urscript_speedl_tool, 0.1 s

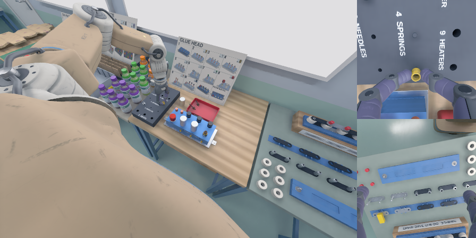R 613 303 -61, 0 100 0, -72 0 70, 126, tips 0 -74 146, 0 74 147. L -90 553 506, 0 100 0, 52 0 85, 10, tips 0 13 146, 0 -14 147. Base. Head 44 55. Camera 578, 0 82 57, 100 0 0

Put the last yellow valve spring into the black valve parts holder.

speedl(in_tool([0.000, 0.000, 0.000, 0.00, 0.00, 0.00]), a=5) # right
rq_move(0) # right
set_thumb([0.000, 0.000, 0.000]) # right
set_index([0.000, 0.000, 0.000]) # right
speedl(in_tool([0.003, 0.000, 0.017, 0.00, 0.00, 0.00]), a=5) # left
rq_move(255) # left
set_thumb([0.000, 0.000, 0.000]) # left
set_index([0.000, 0.000, 0.000]) # left
set_base([0.000, 0.000, 0.00])
set_head([0.00, 0.00])
